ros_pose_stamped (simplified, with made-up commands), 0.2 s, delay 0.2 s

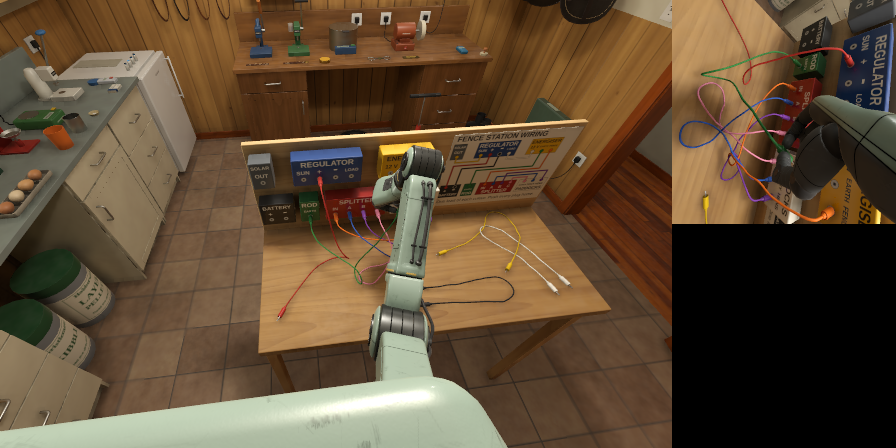R 296 663 227, 52 22 -82, -77 54 -34, 0, tips 22 42 129, 24 69 130, 8 54 76, -13 51 68. Base. Head 83 48. Camera 39 79 847, 8 66 -74, 99 -12 0
pose: {position: {x: 0.2958, y: 0.6630, z: 0.2267}, orientation: {x: -0.478, y: 0.826, z: -0.036, w: 0.297}}
gripper: {position: 0.0002}
thumb: {thumb_x: 0.0223, thumb_y: 0.0422, thumb_z: 0.1288}
index: {index_x: 0.0244, index_y: 0.0688, index_z: 0.1305}
middle: {middle_x: 0.0081, middle_y: 0.0542, middle_z: 0.0760}
ring: {ring_x: -0.0133, ring_y: 0.0514, ring_z: 0.0679}
base: {forward: 0.0000, left: 0.0000, turn_left: 0.000}
head: {pan: 1.452, tilt: 0.839}

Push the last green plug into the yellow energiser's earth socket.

pose: {position: {x: 0.3176, y: 0.6845, z: 0.2447}, orientation: {x: -0.576, y: 0.757, z: -0.016, w: 0.308}}
gripper: {position: 0.0000}
thumb: {thumb_x: 0.0232, thumb_y: 0.0496, thumb_z: 0.1252}
index: {index_x: 0.0254, index_y: 0.0624, index_z: 0.1270}
middle: {middle_x: 0.0081, middle_y: 0.0540, middle_z: 0.0765}
ring: {ring_x: -0.0133, ring_y: 0.0507, ring_z: 0.0686}
